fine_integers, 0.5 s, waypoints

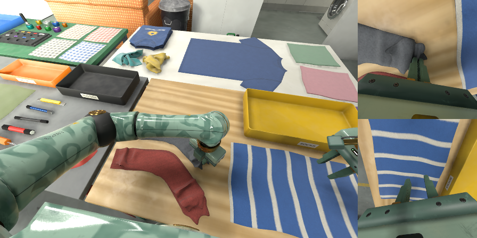R 354 -375 981, 0 0 -100, 95 31 0, 33. L 368 -37 869, -1 -2 -100, -61 -80 2, 3. Base. Head 10 52. Camera 127 12 1405, 61 11 -79, 17 -99 0
35407,-37501,98109,18451,25416,-1,3299,36790,-3651,86871,29596,-9986,-4,313,0,0,0,1734,9071

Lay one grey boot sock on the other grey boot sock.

35385,-37479,98113,18448,25396,-19,3299,37672,-2400,89138,27963,-9430,-895,27,15,-3,-1,1730,9072
